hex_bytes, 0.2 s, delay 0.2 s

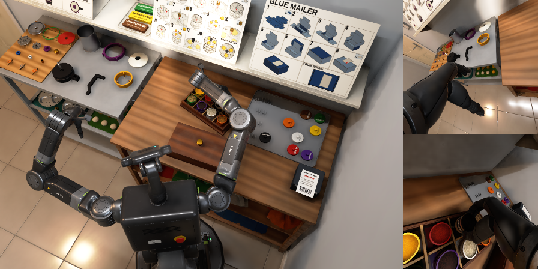R 54 1381 977, 0 100 -1, 100 0 8, 43, tips 15 16 124, 24 74 126, 6 75 125, -10 43 56, -22 42 51. L -565 1243 761, 0 100 0, 11 0 -99, 96, tips 15 12 123, 21 -106 124, 4 -106 125, -13 -107 122, -28 -104 102. Base. Camera 1471, -2 87 49, 100 3 0

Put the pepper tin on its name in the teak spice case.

80C7FD8BC800800800B4C800800800800800800800800800800800800800800800800800800800800800000800800800800800800800800800800800800800800800800800800
